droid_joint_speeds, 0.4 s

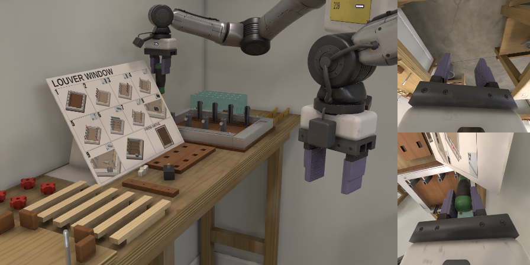R joints 28 52 -15 90 56 -104 133, 500 -496 230, 2 1 -100, 83 -56 1, 29. L joints 32 91 -67 137 64 -66 86, 266 401 200, 0 1 -100, -58 82 0, 52. Torso joints 590. Base. Camera 527 1003 453, -10 -95 -28, -99 10 0

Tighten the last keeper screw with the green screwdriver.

[0.04, 0.06, -0.06, -0.01, 0.08, 0.03, 0.00, 0.79, -0.01, -0.01, -0.01, -0.01, -0.01, 0.01, 0.00, 0.45, 0.005, 0.000, 0.000, 0.000]
